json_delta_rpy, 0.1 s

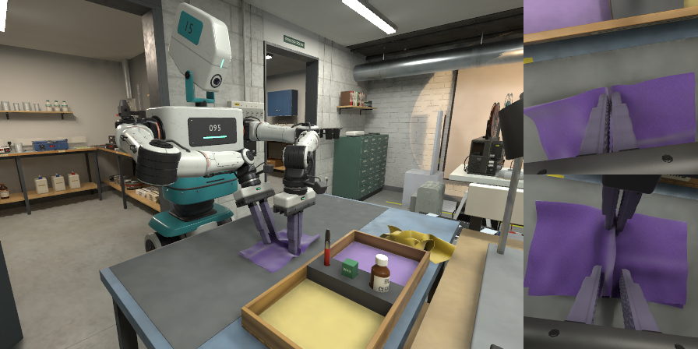R 415 -5 20, 47 0 -88, 0 -100 0, 26. L 502 -1 16, 0 0 -100, 0 -100 0, 5. Base. Camera 892 -532 364, -68 70 -20, 72 70 -1

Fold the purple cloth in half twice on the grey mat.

{"right": {"position": {"x": 0.4, "y": -0.1, "z": 1.8}}, "left": {"grip": 0.05}}
